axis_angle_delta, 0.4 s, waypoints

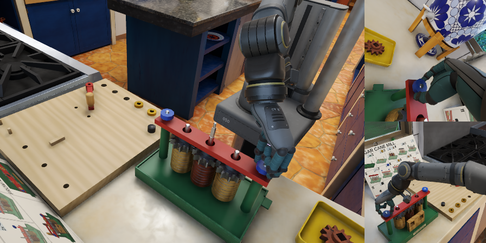R 504 204 161, 0 0 -100, 57 82 0, 14, tips 11 20 105, 15 56 106, 5 38 59. Base. Camera 846 267 471, -63 -48 -61, -67 74 11

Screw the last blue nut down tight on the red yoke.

position: 0.0 0.0 0.0; gripper: 2.1; thumb: 0.3 -0.5 0.0; index: -0.3 0.5 0.0; middle: 0.0 0.0 0.0
base: 0.0 0.0 0.0
